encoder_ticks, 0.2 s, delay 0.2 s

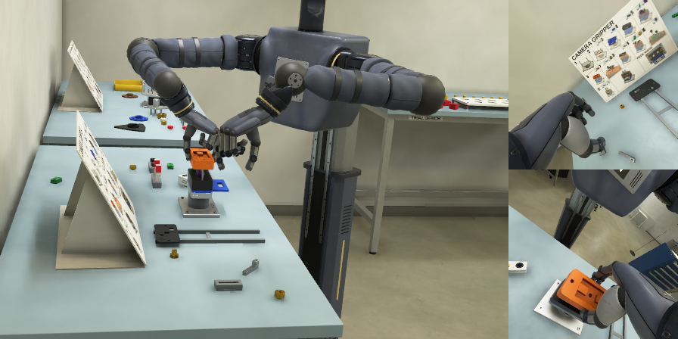R joints 87 30 -96 100 123 -77 -84, 388 -49 1002, -1 -2 -100, -85 53 0, 51, tips 14 13 124, 23 78 125, 7 79 126, -10 43 56, -22 42 51. L joints 91 65 -87 99 89 -57 3, 579 291 1088, 0 0 -100, -85 52 -1, 29, tips 15 -17 124, 15 -77 125, 6 -44 74, -10 -40 66, -21 -39 59. Torso joints 753. Base. Camera 1601 1382 1490, -68 -69 -27, -72 69 8
3041,2388,951,3189,3450,1166,1096,51,14,13,124,23,78,125,7,79,126,-10,43,56,-22,42,51,3089,2783,1059,3169,3066,1400,2082,29,15,-17,124,15,-77,125,6,-44,74,-10,-40,66,-21,-39,59,753,0,0,2048

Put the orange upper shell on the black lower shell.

3013,2386,941,3183,3425,1181,1084,36,16,35,120,22,68,124,6,68,123,-10,43,56,-22,42,50,3089,2784,1059,3171,3065,1400,2083,29,15,-17,124,15,-77,126,6,-44,74,-10,-40,66,-21,-39,59,753,0,0,2048
